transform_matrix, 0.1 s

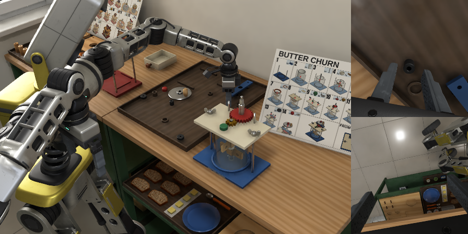R 250 -198 332, 0 0 -100, -91 41 0, 110. L 400 548 45, 0 0 -100, -23 97 0, 37. Base. Camera 756 -806 970, -33 75 -58, 93 35 -7
right matrix: -0.408 -0.913 -0.001 0.250 -0.913 0.408 -0.003 -0.198 0.003 0.000 -1.000 0.332; gripper: 0.110
left matrix: -0.972 -0.234 0.001 0.400 -0.234 0.972 -0.001 0.548 -0.001 -0.001 -1.000 0.045; gripper: 0.037
base: 0.000 0.000 0.000

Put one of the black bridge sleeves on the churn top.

left matrix: -0.972 -0.234 0.001 0.400 -0.234 0.972 -0.001 0.548 -0.001 -0.001 -1.000 0.043; gripper: 0.040
